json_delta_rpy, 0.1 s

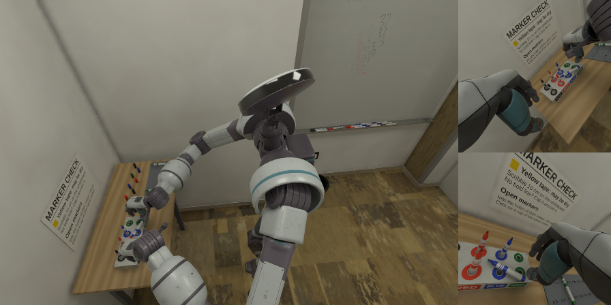R 691 -64 936, 22 -10 -97, 89 -39 24, 26, tips 22 34 154, 34 81 155, 9 81 154. L 581 228 1044, 0 0 -100, -94 34 0, 40, tips 21 -28 153, 34 -88 154, 9 -88 154. Base. Camera 189 689 2056, -1 -72 -69, -100 6 -5

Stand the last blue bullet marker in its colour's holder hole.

{"right": {"position": {"x": 1.3, "y": 1.4, "z": 12.0}, "rotation": {"roll": 0.4, "pitch": 0.9, "yaw": 0.0}, "grip": 0.23, "thumb": {"thumb_x": -0.1, "thumb_y": -1.1, "thumb_z": 0.0}, "index": {"index_x": 0.0, "index_y": 1.9, "index_z": 0.0}, "middle": {"middle_x": 0.0, "middle_y": 1.5, "middle_z": -0.2}}, "left": {"grip": 0.34}}
